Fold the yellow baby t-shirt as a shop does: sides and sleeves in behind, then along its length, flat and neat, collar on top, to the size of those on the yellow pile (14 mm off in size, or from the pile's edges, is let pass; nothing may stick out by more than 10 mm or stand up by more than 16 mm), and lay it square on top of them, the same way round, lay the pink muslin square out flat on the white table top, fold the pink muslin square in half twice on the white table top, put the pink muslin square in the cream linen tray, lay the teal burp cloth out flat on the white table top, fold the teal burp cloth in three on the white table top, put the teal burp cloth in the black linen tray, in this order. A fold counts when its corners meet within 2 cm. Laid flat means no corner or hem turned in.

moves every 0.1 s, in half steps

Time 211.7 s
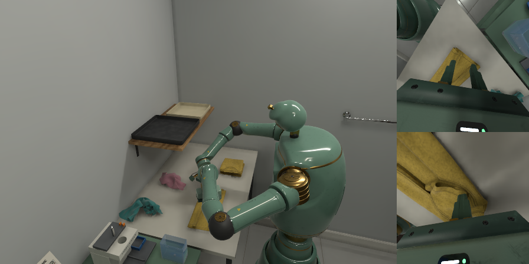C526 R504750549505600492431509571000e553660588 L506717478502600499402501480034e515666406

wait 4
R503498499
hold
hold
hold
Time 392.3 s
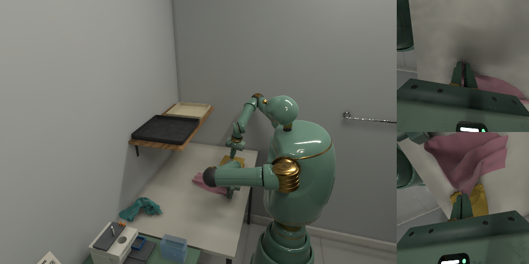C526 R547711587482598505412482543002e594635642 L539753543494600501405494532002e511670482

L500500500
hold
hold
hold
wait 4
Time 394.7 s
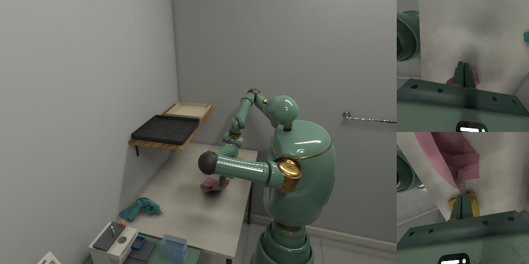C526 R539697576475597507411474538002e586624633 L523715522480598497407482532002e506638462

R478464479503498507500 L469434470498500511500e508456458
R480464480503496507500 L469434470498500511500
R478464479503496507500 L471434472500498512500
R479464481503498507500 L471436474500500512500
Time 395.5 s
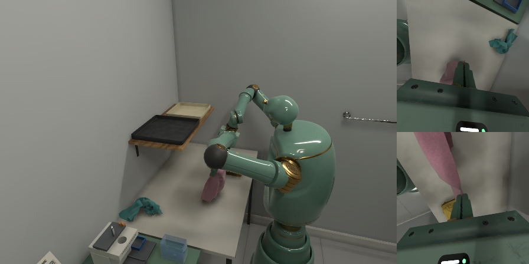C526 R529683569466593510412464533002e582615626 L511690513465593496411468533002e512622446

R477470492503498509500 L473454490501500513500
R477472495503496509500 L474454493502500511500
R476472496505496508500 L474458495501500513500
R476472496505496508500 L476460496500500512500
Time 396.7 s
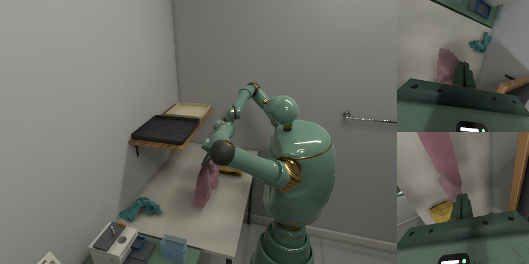C526 R520672568455588513416453527002e581610621 L501673511450587497417454532002e518614440

hold
R502500501
hold
R502500501
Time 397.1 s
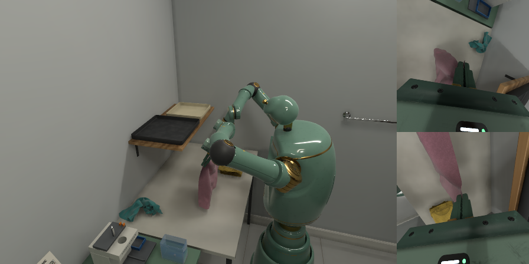C526 R520672568455588513416453527002e581610621 L501673511450587497417454532002e517614440

hold
hold
hold
hold
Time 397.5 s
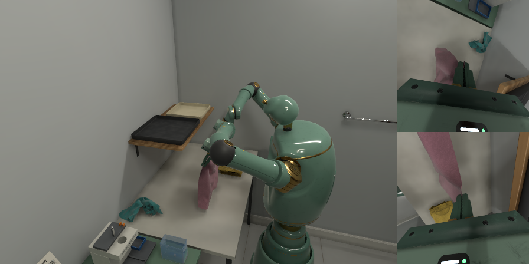C526 R520672568455588513416453527002e581611622 L501673511450587497417454532002e517614440

hold
hold
hold
hold
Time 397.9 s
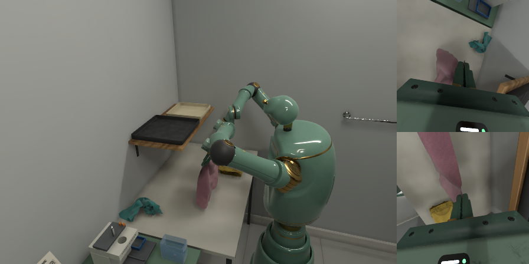C526 R520672568455588513416453527002e581611622 L501673511450587497417454532002e517614440

hold
hold
hold
hold
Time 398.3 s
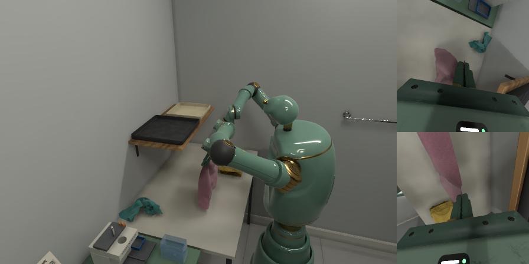C526 R520672568455588513416453527002e581611622 L501673511450587497417454532002e517614440

hold
hold
hold
hold
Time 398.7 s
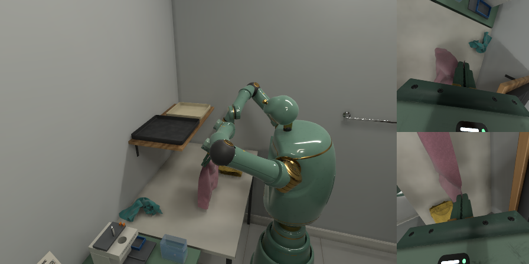C526 R520672568455588513416453527002e581611622 L501673511450587497417454532002e517614440

hold
hold
hold
hold
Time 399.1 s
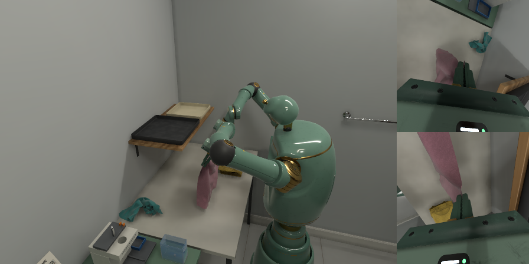C526 R520672568455588513416453527002e581611622 L501673511450587497417454532002e517614440

hold
R494500501501500503500 L494500501501500503500
R488500504501500506500 L488500504501498506500
R484500506503498507500 L482500505500496507500
R480498509502498508500 L480500506497496508500
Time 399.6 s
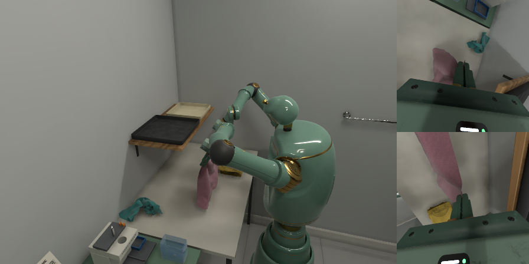C526 R518672569452587514417450526002e580611622 L499674511448585496418451531002e517614441

R477498509501500510500 L477500506498494511500
R476500508501500510500 L475500505498494511500
R475500510501498510500 L473500504498494511500
R472500510502498511500 L471500505499494513500
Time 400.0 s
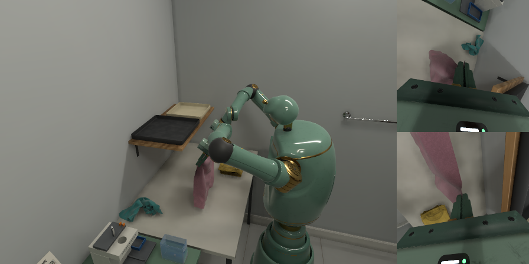C526 R513672571447584514420446526002e579614623 L494674513443582493420447529002e516614445

R472500510502498511500 L471500508499494513500
R472500510502498511500 L471500508497494512500
R472498510502498511500 L470500507497494512500
R472498510501500510500e496508502 L470498507497494512500e494510517
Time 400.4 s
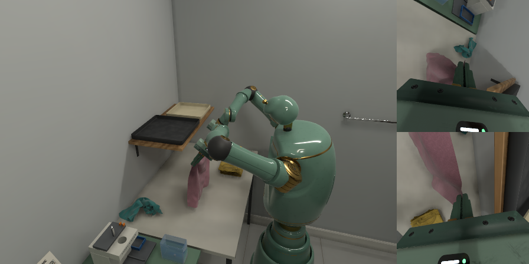C526 R506673573440579515425439523002e578617624 L486674514436575488425440526002e516614450

R472498510500500512500 L472498506500494512500
R475498510501498513500 L474500507500494512500
R477498509502498511500 L475498505498496511500
R478498508502500508500 L478498505498496511500
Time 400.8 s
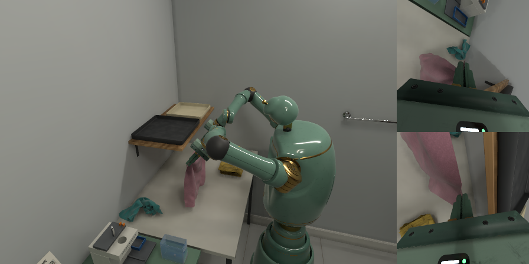C526 R500672576434574515429433522002e577619625 L480674516430570484429434524002e515616453

R480498506500500507500 L481498504499496509500
R482498505500498507500 L481500504497496508500
R484498506500498507500 L485500505498496506500
R490500505501500506500 L491498503500498504500
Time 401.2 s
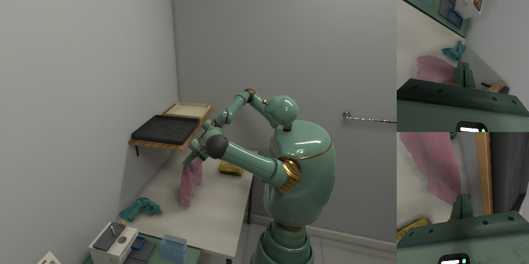C526 R496672577431571514433429522002e577622626 L476675517427566481432431523002e514617457

R494500501
L498498499501500503500
R501498498
hold
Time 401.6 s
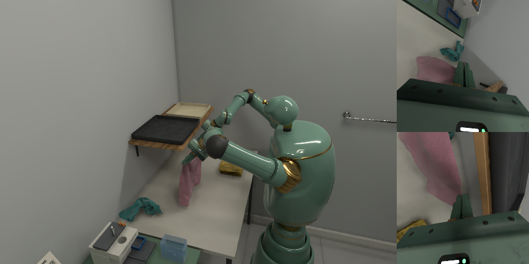C526 R495672577430570515433429522002e576622626 L475674517426565481433430523002e514617457

hold
hold
hold
hold
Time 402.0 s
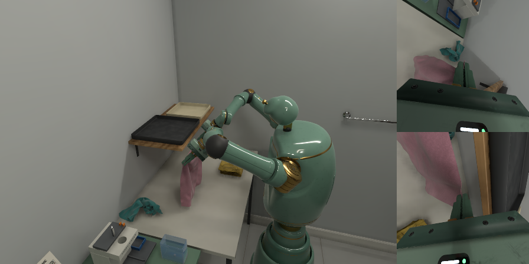C526 R495672577430570515433429522002e576622626 L475674517426565481433430523002e514617457

hold
hold
hold
hold
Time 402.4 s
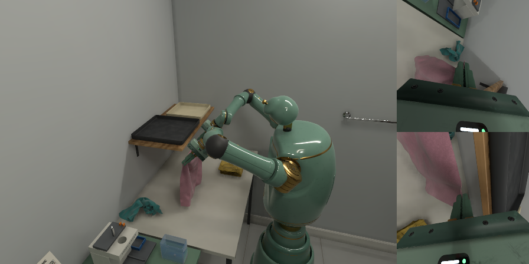C526 R495672577430570515433429522002e576622626 L475674517426565481433430523002e514617457

hold
hold
hold
hold
hold
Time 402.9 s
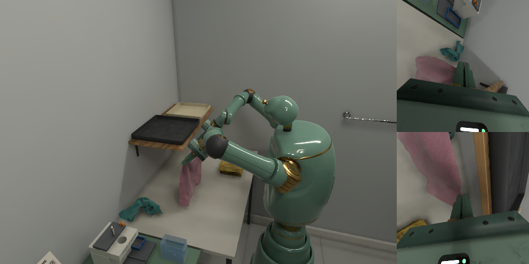C526 R495672577430570515433429522002e576622626 L475674517426565481433430523002e514617457

hold
hold
hold
hold
hold
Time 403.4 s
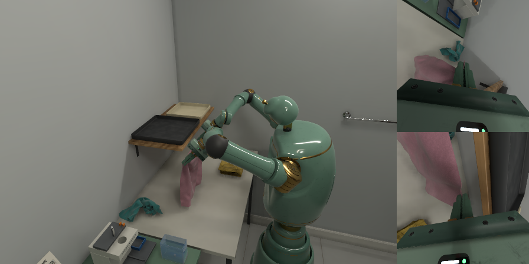C526 R495672577430570515433429522002e576622626 L475674517426565481433430523002e514617457

L498502499
L497504498
R502498501 L494508498
L493508500498500499500
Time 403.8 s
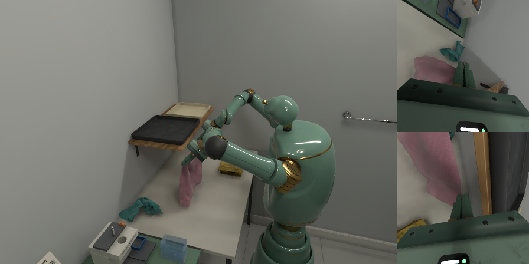C526 R495672577430570515433429522002e576622626 L474676517426565481433430523002e514618457

R502498501500498500500 L491510499
L492510497
R502498501 L492510497
L494508498
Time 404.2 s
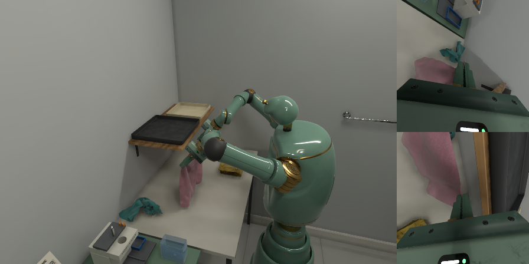C526 R495672578430570514433429521002e577622626 L472678516427565480432430523002e513620457

L494506498
L496506500
L498504499500498500500
L500500500
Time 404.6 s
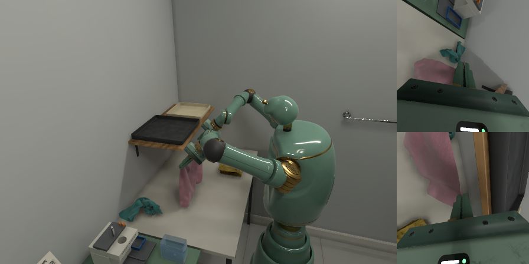C526 R495672578430570514433429521002e577622626 L471679516427565480432430523002e512621457

L502498501500500500500
hold
hold
L501498498
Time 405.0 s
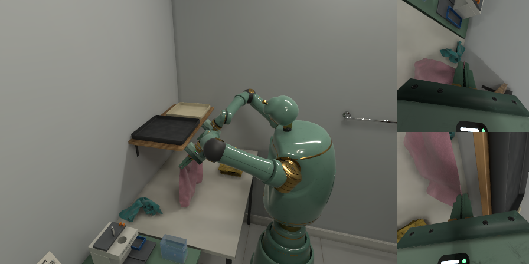C526 R495672578430570514433429521002e577622626 L471679517427565480432431523002e512621457

hold
hold
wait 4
L500500500
R500500500e502496501 Le499500502
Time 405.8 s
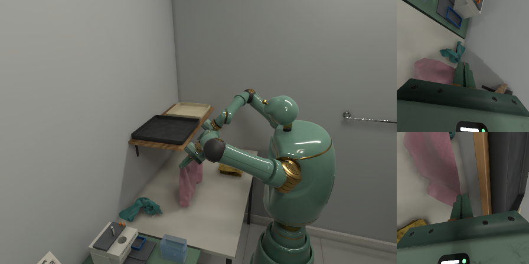C526 R495672578430570514433429521002e577622626 L471679516427565480432430523002e512621457

Re500492500 Le499496502
Re500490500 L503500499e501492503
R503502499498500499500e500488500 L503502499e500490504
Re500486500 Le500488504
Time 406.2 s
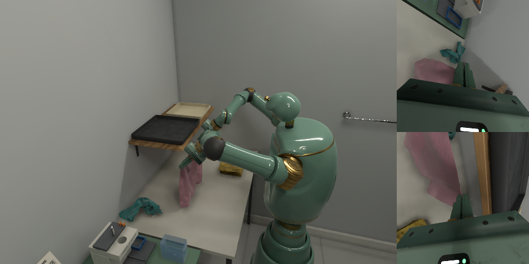C526 R495672578430570514433429522002e577620626 L471679516427565480432430523002e512619458

Re499484497 Le501486506
Re499486497 Le501488506
Re499484497 Le502488504
Re499484497 Le501486506
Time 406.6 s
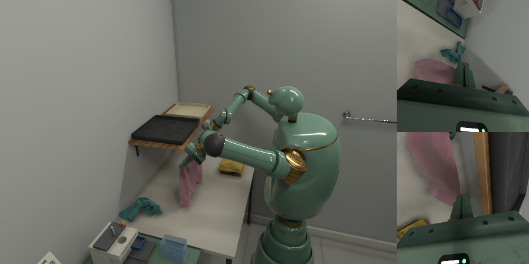C526 R495673578430571514433429522002e576616625 L471679517427565480432431523002e512616459

R503498499e499484497 Le501486506
Re499484497 L503498499e501486503
R501498498e498484496 L501498498e501488503
Re499484497 Le501486506
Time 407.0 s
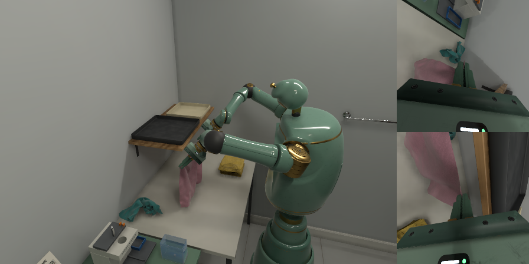C526 R495672578430571514433429522002e576613624 L471679516427565480432431523002e513613460

Re499490497 Le500492504
R503498499 L502498501
L502498501
hold
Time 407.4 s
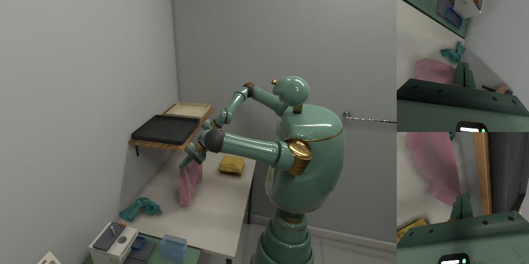C526 R495672578430571514433429522002e576612624 L471679517427565480432431523002e513613461

hold
hold
hold
hold
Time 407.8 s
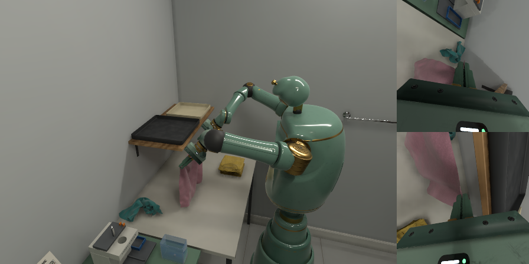C526 R495672578430571514433429522002e576611624 L471679517427565480432431523002e513612461

hold
hold
hold
hold
B500504500
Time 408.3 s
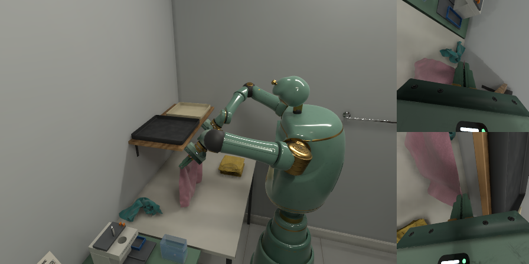C526 R495672578430571514433429522002e576611624 L471679516427565480432431523002e513612461

B500514502
B500527503
R498498492502500501500 B500537504
B499539504
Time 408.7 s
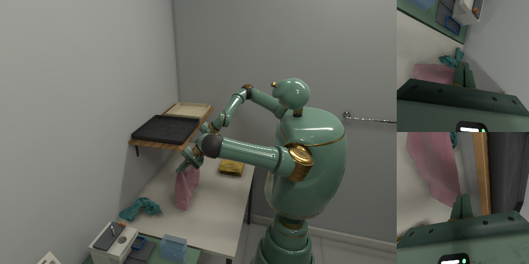C526 R491672565430570513433429521002e572612614 L467679503427565479432431522002e510612450

B499532504
B500519502
hold
hold
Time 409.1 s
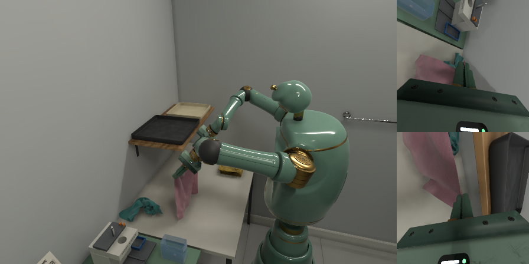C526 R488672558430570513433429520002e568612605 L465679496427565479432431522002e508612441

hold
hold
hold
hold
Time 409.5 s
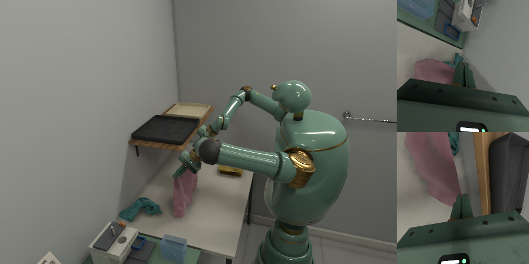C526 R488672557430570513433429520002e568612605 L465679496427565479432430522002e508612441

hold
hold
hold
hold
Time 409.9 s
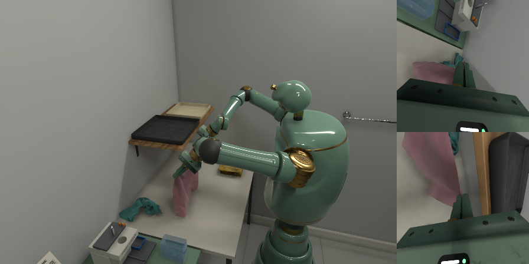C526 R488672558430570513433429520002e568612605 L465679496427565479432431522002e508612441

hold
hold
hold
hold
